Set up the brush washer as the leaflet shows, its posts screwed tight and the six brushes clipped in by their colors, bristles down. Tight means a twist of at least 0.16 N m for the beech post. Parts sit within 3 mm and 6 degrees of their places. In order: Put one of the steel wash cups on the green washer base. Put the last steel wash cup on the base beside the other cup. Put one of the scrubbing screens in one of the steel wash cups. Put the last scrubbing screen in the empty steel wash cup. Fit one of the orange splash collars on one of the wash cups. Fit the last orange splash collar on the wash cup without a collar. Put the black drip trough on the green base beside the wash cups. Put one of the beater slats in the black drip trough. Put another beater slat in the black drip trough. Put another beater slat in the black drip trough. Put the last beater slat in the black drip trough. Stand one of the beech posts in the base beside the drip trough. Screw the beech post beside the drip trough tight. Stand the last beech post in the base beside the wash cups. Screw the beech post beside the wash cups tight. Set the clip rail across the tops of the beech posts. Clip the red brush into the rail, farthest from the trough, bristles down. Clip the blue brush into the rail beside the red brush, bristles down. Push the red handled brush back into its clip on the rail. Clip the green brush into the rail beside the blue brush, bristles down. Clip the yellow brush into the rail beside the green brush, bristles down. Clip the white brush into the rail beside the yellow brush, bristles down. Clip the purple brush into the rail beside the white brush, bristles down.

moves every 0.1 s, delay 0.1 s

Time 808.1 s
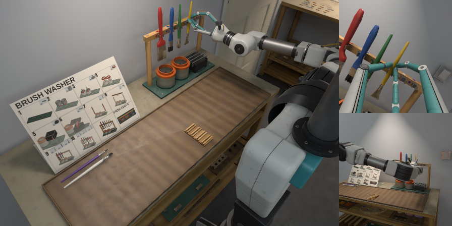C546 R526639537427494568569496573007t500485699i507504698m494504698e650628436

R495498501
R496498500
R497499500
hold
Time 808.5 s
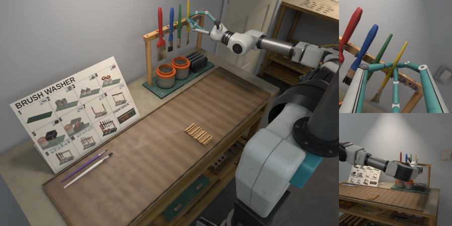C546 R525639539427494568569496573007t500486698i507504697m494505698e649629437

hold
hold
Ri499495499m501492498
hold
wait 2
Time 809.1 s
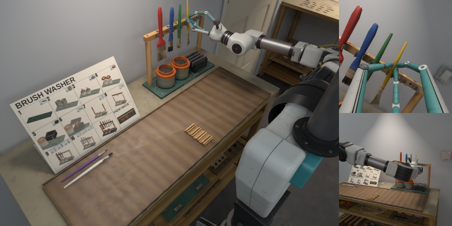C546 R524640539427494568569496573007t500487698i507504698m494505698e648629437

hold
hold
R499497496
R499497495
